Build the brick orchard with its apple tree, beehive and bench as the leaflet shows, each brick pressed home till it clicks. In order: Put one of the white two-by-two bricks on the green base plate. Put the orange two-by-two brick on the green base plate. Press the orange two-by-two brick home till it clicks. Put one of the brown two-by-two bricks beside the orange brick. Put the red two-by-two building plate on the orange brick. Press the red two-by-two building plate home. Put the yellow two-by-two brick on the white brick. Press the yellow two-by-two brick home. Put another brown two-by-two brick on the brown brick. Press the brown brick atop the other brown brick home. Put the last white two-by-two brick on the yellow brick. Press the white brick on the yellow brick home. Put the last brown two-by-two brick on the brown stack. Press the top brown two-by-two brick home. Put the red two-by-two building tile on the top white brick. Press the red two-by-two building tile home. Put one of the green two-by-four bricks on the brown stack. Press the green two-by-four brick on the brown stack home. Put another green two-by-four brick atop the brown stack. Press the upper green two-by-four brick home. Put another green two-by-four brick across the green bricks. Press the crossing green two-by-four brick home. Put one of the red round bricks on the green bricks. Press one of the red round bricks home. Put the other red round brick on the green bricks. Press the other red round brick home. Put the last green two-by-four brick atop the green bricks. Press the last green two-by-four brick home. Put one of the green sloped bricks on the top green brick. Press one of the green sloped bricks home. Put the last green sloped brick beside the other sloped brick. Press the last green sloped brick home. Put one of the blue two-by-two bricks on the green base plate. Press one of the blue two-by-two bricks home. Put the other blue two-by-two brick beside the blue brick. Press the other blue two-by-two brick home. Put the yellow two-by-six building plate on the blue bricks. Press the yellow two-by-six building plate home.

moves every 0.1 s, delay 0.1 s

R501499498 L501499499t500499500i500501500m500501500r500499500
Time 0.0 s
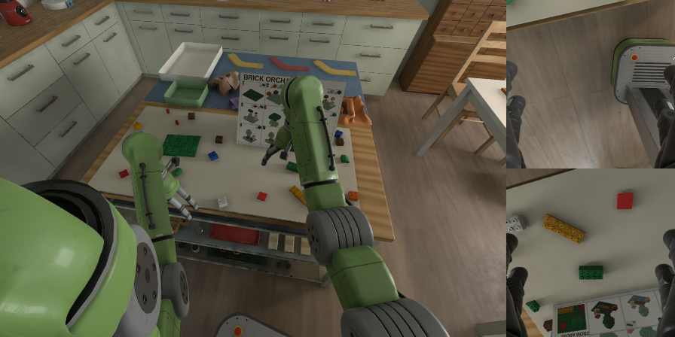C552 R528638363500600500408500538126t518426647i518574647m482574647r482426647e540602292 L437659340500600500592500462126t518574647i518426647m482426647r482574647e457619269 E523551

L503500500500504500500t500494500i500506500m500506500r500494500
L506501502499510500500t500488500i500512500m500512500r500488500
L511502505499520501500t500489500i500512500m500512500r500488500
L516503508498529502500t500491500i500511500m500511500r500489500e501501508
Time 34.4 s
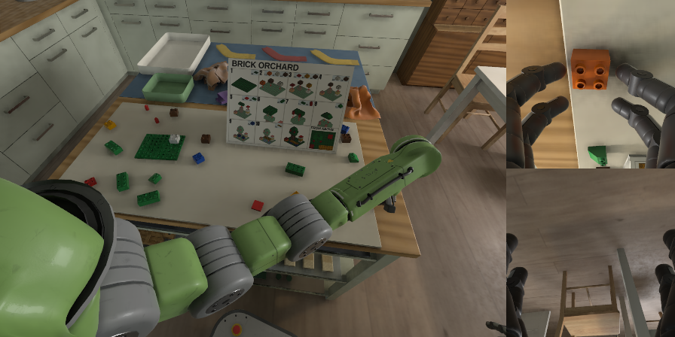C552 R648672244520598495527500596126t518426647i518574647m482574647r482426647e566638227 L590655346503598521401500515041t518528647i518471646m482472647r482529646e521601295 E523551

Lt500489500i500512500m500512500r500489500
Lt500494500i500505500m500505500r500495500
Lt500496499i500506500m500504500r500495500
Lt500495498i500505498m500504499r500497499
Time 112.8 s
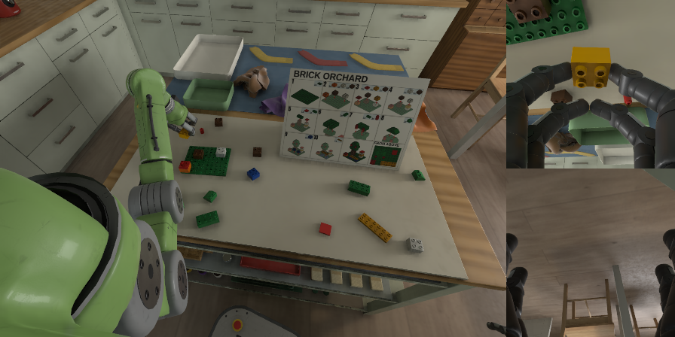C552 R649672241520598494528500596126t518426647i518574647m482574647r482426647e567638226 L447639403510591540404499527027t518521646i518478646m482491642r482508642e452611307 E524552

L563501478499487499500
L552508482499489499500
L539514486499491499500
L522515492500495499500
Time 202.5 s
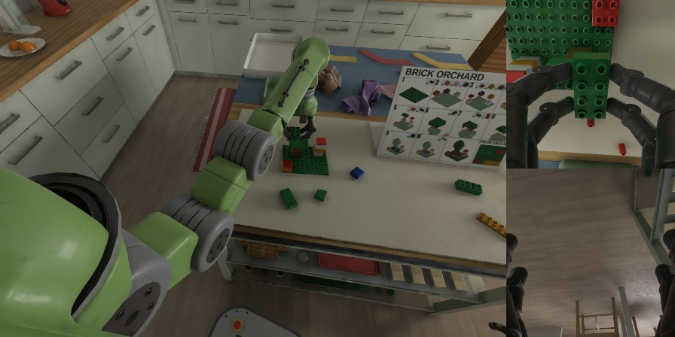C552 R649671241520598494528500596126t518426647i518574647m482574647r482426647e566635226 L535631389500600498400501509027t519521646i518479646m482479646r482522646e496581324 E524552

L498502499500500501500
L499502500
L499503499
L499503499
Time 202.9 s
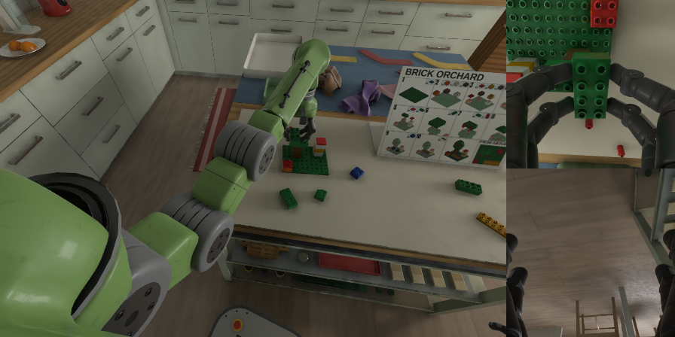C552 R649671241520598495528500596126t518426647i518574647m482574647r482426647e566635226 L535633389499600498400499508027t519521646i518479646m482479646r482522646e497581324 E524552

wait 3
Lt500494498i500509498m500508498r500491498
Lt500498499i500503499m500503499r500497499
Lt500501500i500499500m500499500r500501500
Lt500501500i500499500m500499500r500501500
Lt500502500i500498500m500498500r500502500
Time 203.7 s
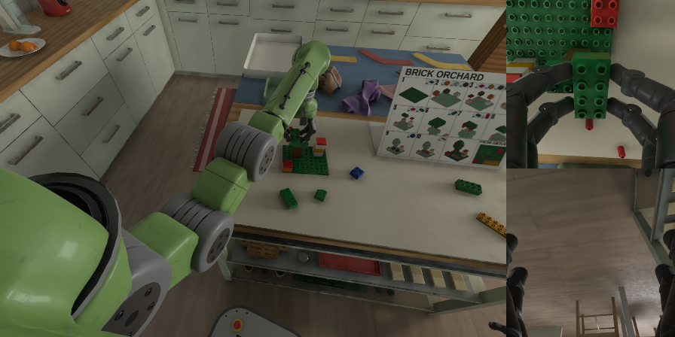C552 R649671241520598495528500596126t518426647i518574647m482574647r482426647e566635226 L535633389499600498400499508029t519523646i518478646m482478646r482523646e497582324 E524552

Lt500502500i500498500m500498500r500502500
Lt500502500i500498500m500498500r500502500
Lt500502500i500498500m500498500
L498497499i500498500r500501500
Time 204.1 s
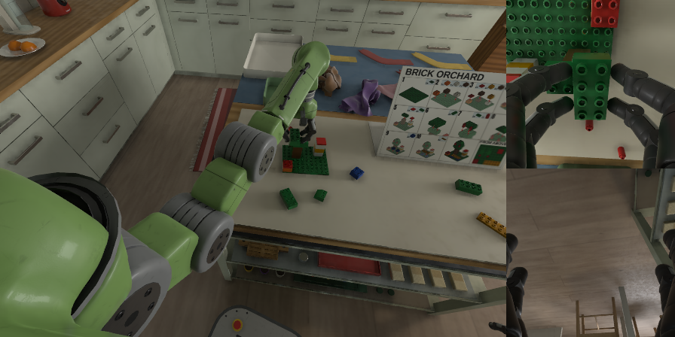C552 R649671241520598494528500596126t518426647i518574647m482574647r482426647e566635226 L535634389499600498400499508034t519525646i518475646m482475646r482525646e497582324 E524552

L498493499t500501500m500498500r500501500
L498487499t500498501i500502501m500502501r500498501
L498484499501499499500t500496500i500504500m500504500r500496500
L498486498t500495500m500504500r500496500
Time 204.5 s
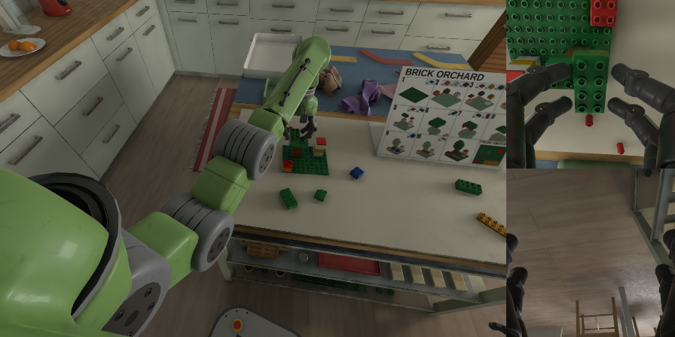C552 R649671241520598494528500596126t518426647i518574647m482574647r482426647e566635226 L535629389500600499400500508033t519524647i518476647m482476646r482524647e496580323 E524552

L498491498t500494500i500505500m500505500r500495500
L499496499i500505500m500504500r500496500
Lt500499500i500501500m500501500r500499500
Lt500496498i500506498m500506498r500494498
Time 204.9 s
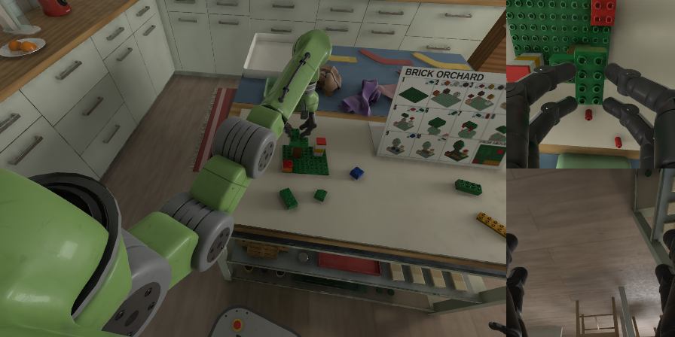C552 R649671241520598494528500596126t518426647i518574647m482574647r482426647e566635226 L535627388500600499400500507023t519519647i518480646m482480646r482520646e496578323 E524552

Lt500497500i500502500m500502500r500498500
Lt500496501i500504501m500504501r500496501
Lt500497501i500503501
Lt500495500i500504500m500504500r500496500
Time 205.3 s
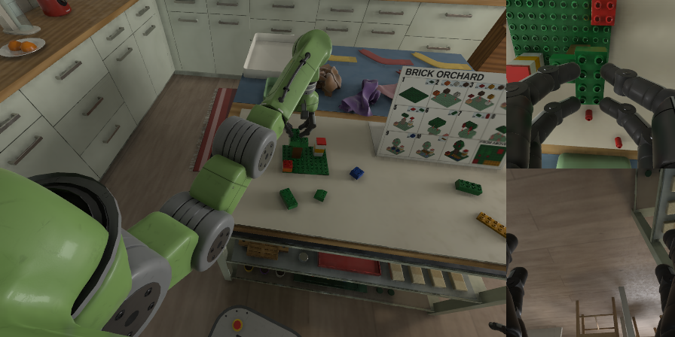C552 R649671241520598494528500596126t518426647i518574647m482574647r482426647e566635226 L535627388500600499400500507016t519515647i518483647m482483647r482517647e496578323 E524552

Lt500494500i500505500m500505500r500494500
Lt500495500i500505500m500505500
Lt500495500i500505500m500505500r500495500
Lt500495500i500505500m500505500r500494500
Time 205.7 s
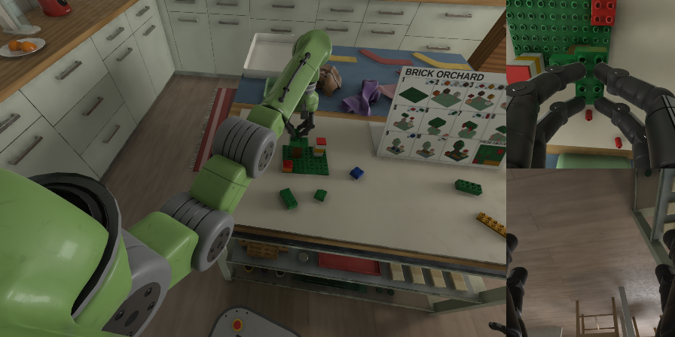C552 R649671241520598494528500596126t518426647i518574647m482574647r482426647e566635226 L535627388500600499400500507003t519508647i518489647m482489647r482511647e496578323 E524552

Lt500496500i500505500m500505500r500494500
Li500505500m500505500r500495500
L499501499t500496498i500506498m500505498r500495498
L499504499t500491495i500512494m500512494r500489494
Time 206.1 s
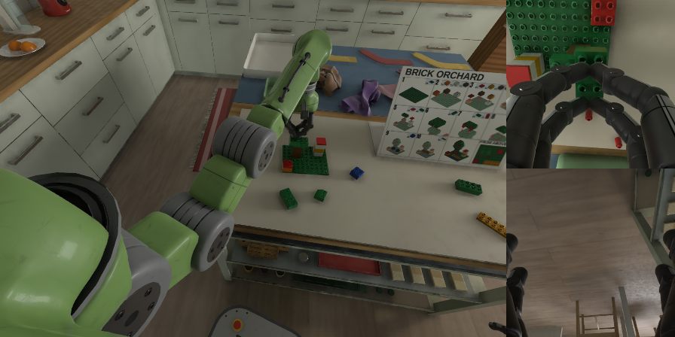C552 R649671241520598495528500596126t518426647i518574647m482574647r482426647e566635226 L535627388500600499400500507000t519506647i518493647m482493647r482506647e496578323 E524552

L498506499t500488494i500517492m500516492r500484492
L498507499t500487494i500518491m500517491r500483491
L498508499m500516492
L498508499500500500500
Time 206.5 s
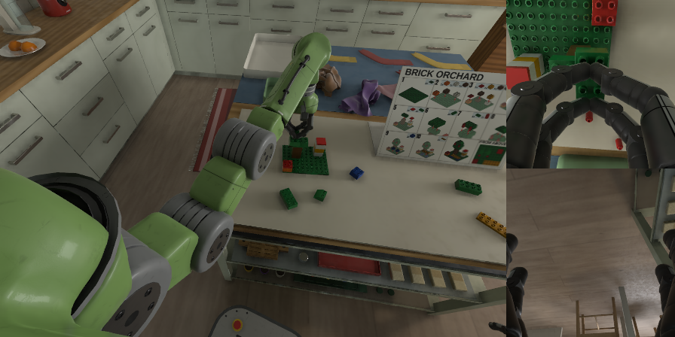C552 R649671241520598495528500596126t518426647i518574647m482574647r482426647e566635226 L535629389500600500400500508000t519504646i518494647m482494646r482505646e496580324 E524552

L498508499
L498508499
L498509500
hold
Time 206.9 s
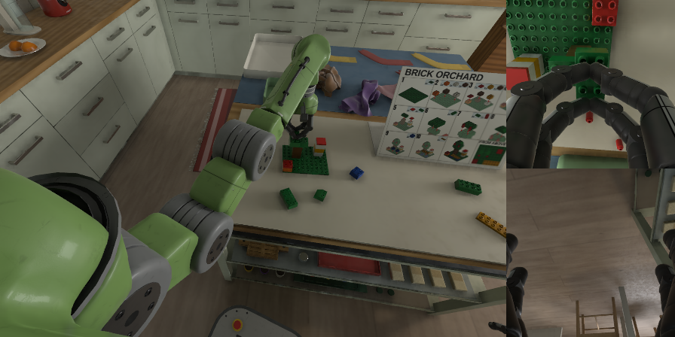C552 R649671241520598495528499596126t518426647i518574647m482574647r482426647e566635227 L535629389501600500400501508000t519504646i518494646m482494646r482505646e496580324 E524552

L498507499
L498504499
L498499499
L498495499
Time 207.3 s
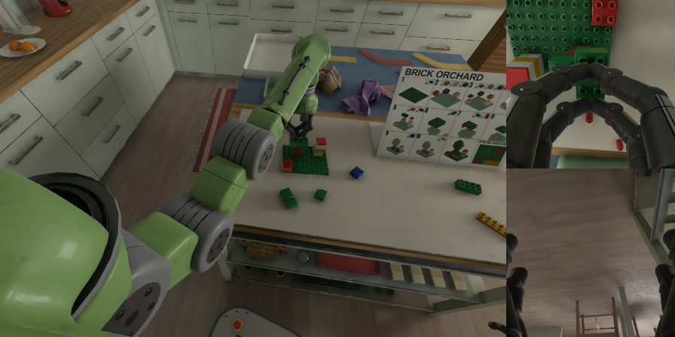C552 R649671241520598494528500596126t518426647i518574647m482574647r482426647e566635226 L535629389500600499400500508000t519504646i518494647m482494646r482505646e496580323 E524552

L498494499
hold
hold
hold
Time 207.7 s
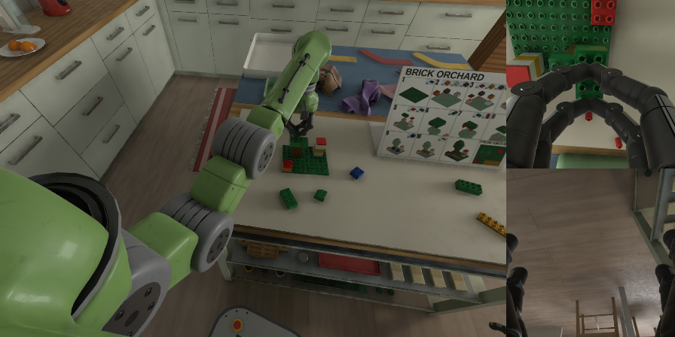C552 R649671241520598495528500596126t518426647i518574647m482574647r482426647e566635226 L535627388500600500400500507000t519504646i518493647m482494646r482505646e496579323 E524552

L499501499
L499502500
L499504499
L499506499
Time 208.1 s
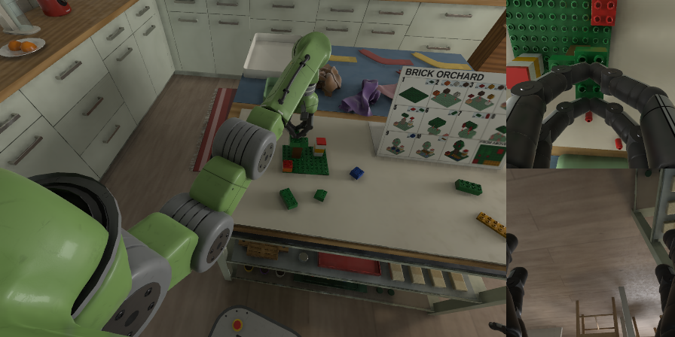C552 R649671241520598494528500596126t518426647i518574647m482574647r482426647e566635226 L535629388500600499400500507000t519504646i518493647m482494646r482505646e496579323 E524552

L499507499
L498508499
L498509499
L499511500
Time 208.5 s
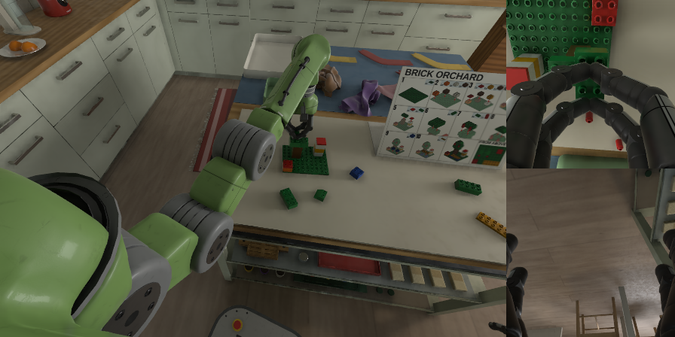C552 R649671241520598495528499596126t518426647i518574647m482574647r482426647e566635227 L535629389501600500400501508000t519504646i518494646m482494646r482505646e496580324 E524552

L499512500
hold
L498508499
L498504499
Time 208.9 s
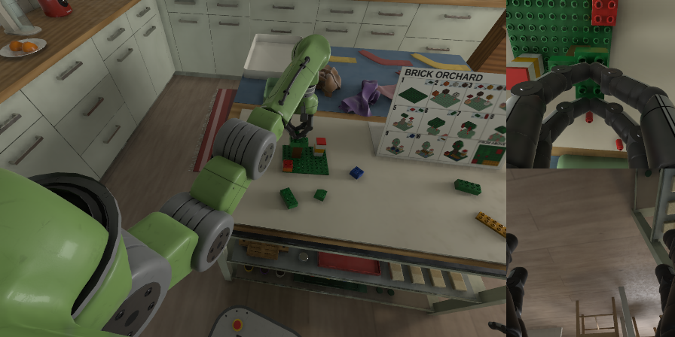C552 R649671242520598495528499596126t518426647i518574647m482574647r482426647e566635227 L535629390500600500400500508000t519504646i518494646m482494646r482505646e497580325 E524552

L498499499
L498495499
L499494499
Lm500516492r500484492
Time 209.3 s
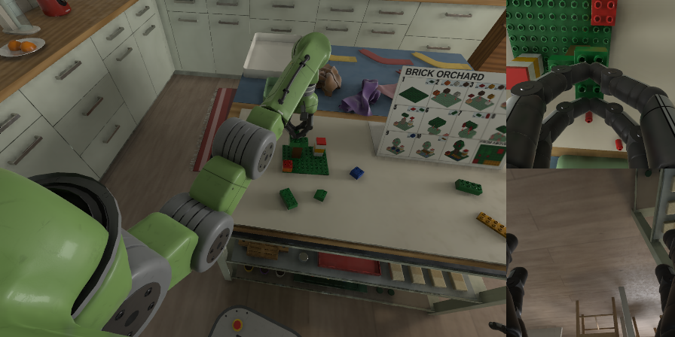C552 R649671241520598494528500596126t518426647i518574647m482574647r482426647e566635226 L535628388500600499400500507000t519504646i518493647m482494646r482505646e496579323 E524552

hold
hold
L498495499
L498489497501502500500t500489494i500517491r500485492
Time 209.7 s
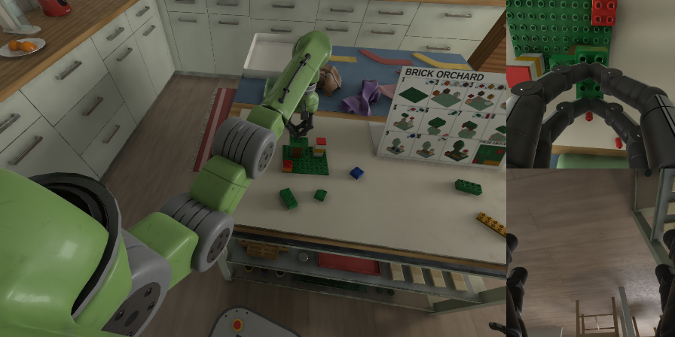C552 R649671241520598495528500596126t518426647i518574647m482574647r482426647e566635226 L535627388500600499400500508000t519504646i518493647m482494646r482505646e496578323 E524552

L496482488502507500500t500501498i500504496m500503497r500497497
Re501499500 L495480476502514499500t500524502i500480501m500479502r500522502e494505482
Re500498500 L493486461503523499500t500536501i500469501m500462501r500534501e490517470
L492497451504530499500i500462501m500463501r500538501e485525460
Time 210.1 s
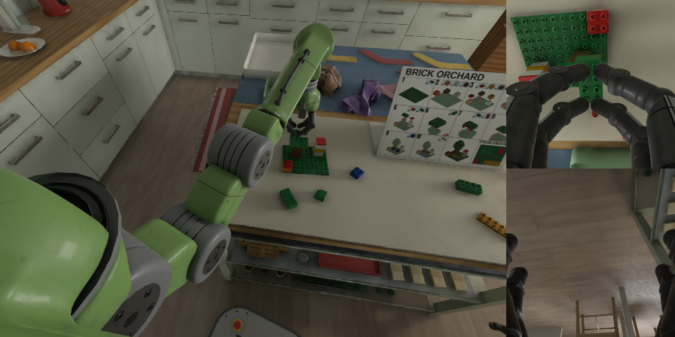C552 R649671241520598494528500596126t518426647i518574647m482574647r482426647e566634226 L534620379502600504404501527030t519525648i518479647m482478648r482521648e493581314 E524552

L493511447504534498500t500521498m500476499
L495523449504535497500t500510499
L497533453504535497500
L498539456503534496500
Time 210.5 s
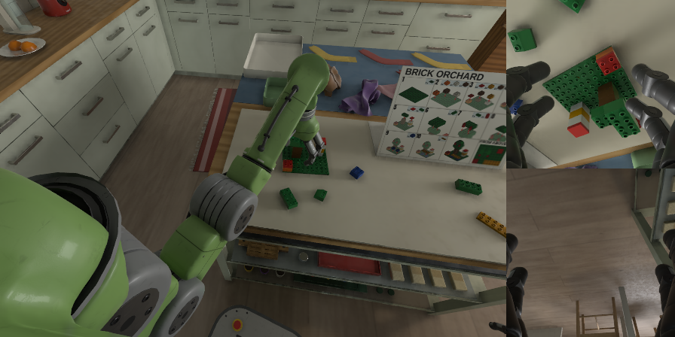C552 R649670241520598495528500596126t518426647i518574647m482574647r482426647e566634226 L532628359509599510428500570076t519546647i518454646m482455647r482545647e485598296 E524552

L499540460502532496500
L498536465502528496500
L498528475501520497500
L499518485500512498500
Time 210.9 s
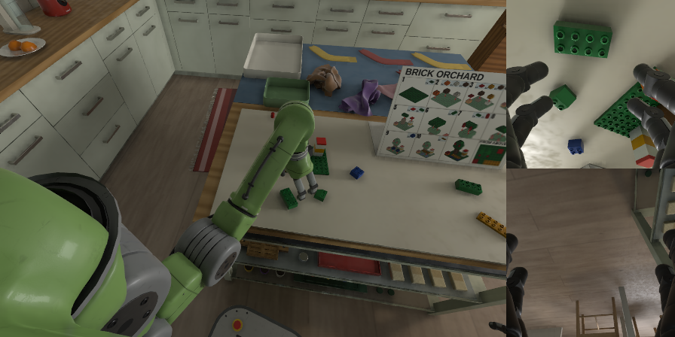C552 R649670241520598495528500596126t518426647i518574647m482574647r482426647e566634226 L532643345518598508461500592076t519546647i518454646m482454647r482546647e478613284 E524552

L499509494
hold
hold
hold
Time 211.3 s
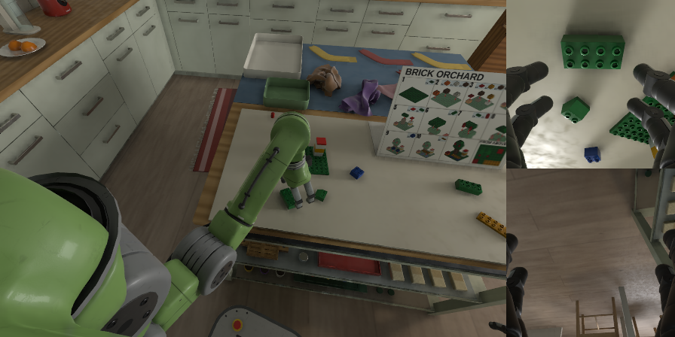C552 R649671241520598494528500596126t518426647i518574647m482574647r482426647e566634226 L532645343519598507465500594076t519546647i518454646m482454647r482546647e477614283 E524552

L499504500
L499510500500499499500
L499515501
L498517501501499500500
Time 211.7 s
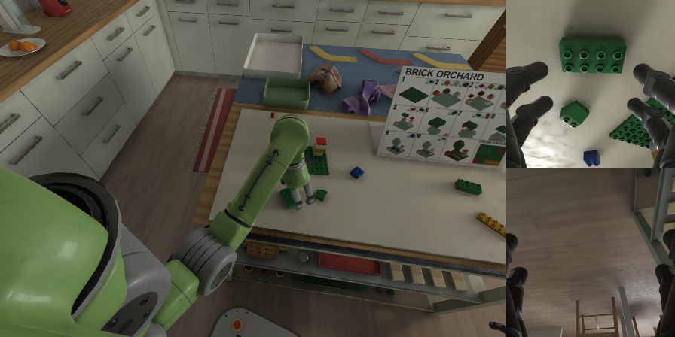C552 R649670241520598495528500596126t518426647i518574647m482574647r482426647e566634226 L532649344520598507464501593076t519546647i518454646m482454647r482546647e476617283 E524552

L499514500
L499509499
hold
hold
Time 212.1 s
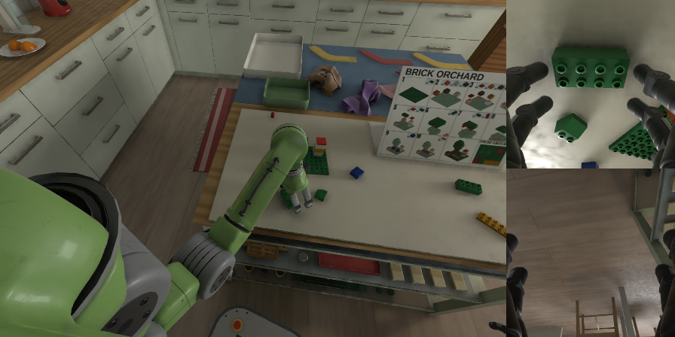C552 R649670241520598494528500596126t518426647i518574647m482574647r482426647e566634226 L532653344519598508464500593076t519546647i518454646m482454647r482546647e476619282 E524552

hold
Lt500495500i500506500m500506500r500495500
Lt500489500i500511500m500511500r500489500
Lt500488500i500512500m500512500r500488500
Lt500493500i500507500m500507500r500493500
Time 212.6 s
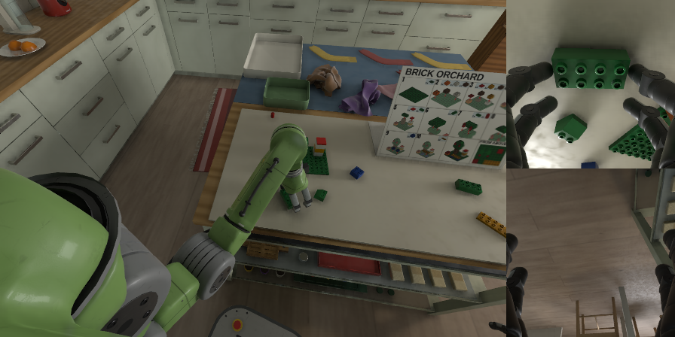C552 R649670241520598494528500596126t518426647i518574647m482574647r482426647e566634226 L532653344519598508464500593061t519538647i518461647m482463647r482537647e476619282 E524552

Lt500498499i500505499m500504499r500497499
Lt500495499i500511499m500507499r500493499
Lt500492498i500515498m500510498r500490498
Li500513498
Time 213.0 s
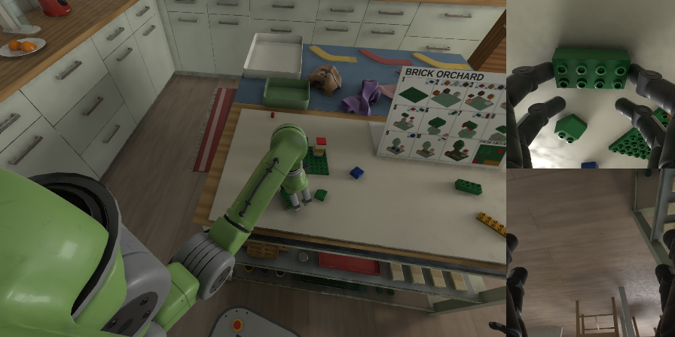C552 R649670241520598494528500596126t518426647i518574647m482574647r482426647e566634226 L532653344519598508464500593059t519538647i518463646m482471646r482530646e476619282 E524552

Lt500486498i500516497m500509498r500491498
hold
Lt500487498i500517497
Lm500501500r500499500
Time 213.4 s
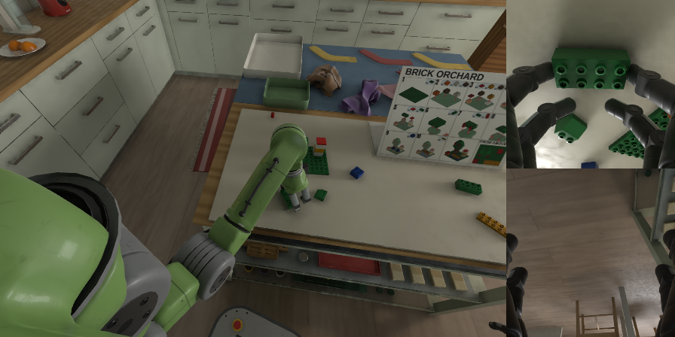C552 R649670241520598494528500596126t518426647i518574647m482574647r482426647e566634226 L532653344519598508464500593059t519537647i518462646m482479644r482521644e476619282 E524552

hold
L499497500
L499492500
L502482504500502499500
L506472511500506500500
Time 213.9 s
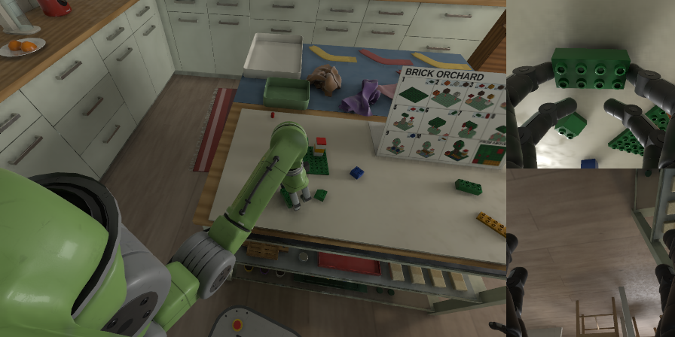C552 R649670241520598495528500596126t518426647i518574647m482574647r482426647e566634226 L533650344520598508465500594059t519537647i518462646m482479644r482521644e477617283 E524552

L512463521500510500500
L518459531499514500500
L523458539499516500500
L525459543500516500500
